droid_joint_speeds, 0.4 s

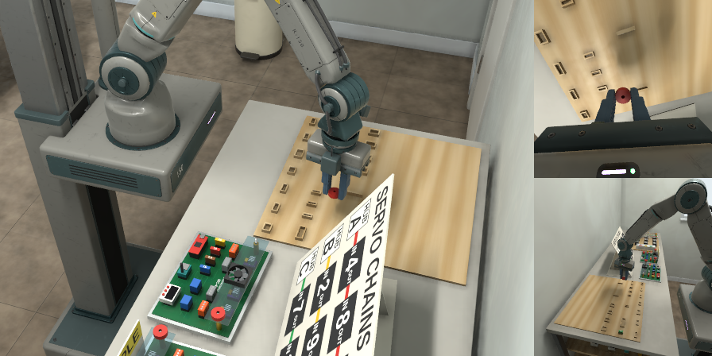R joints -5 29 -20 112 15 41 -103, 515 -93 941, 0 0 -100, 98 -21 0, 22. Torso joints 537. Base. Camera 653 -1046 1835, -21 71 -67, 96 28 0

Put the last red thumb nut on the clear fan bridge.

[0.76, -0.21, 0.24, 0.34, -0.21, -0.18, -1.49, 1.00, 0.000, 0.000, 0.000, 0.000]
